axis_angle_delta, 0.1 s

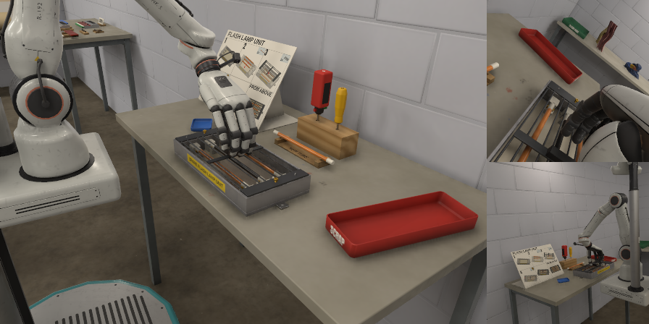R 489 -125 73, 1 -11 -99, 11 -99 11, 63, tips 22 25 176, 30 109 178, 5 109 178, -18 110 173, -39 110 155. Base. Camera 78 -965 506, 41 79 -46, 89 -46 0

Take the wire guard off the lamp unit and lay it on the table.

position: 0.0 -0.1 -0.9; rotation: -0.02 -0.91 0.40 0.2; gripper: 4.5; thumb: 0.0 0.9 0.0; index: 0.0 -1.3 0.0; middle: 0.0 -1.2 0.0; ring: 0.0 -1.2 0.0; little: 0.0 -1.3 0.0
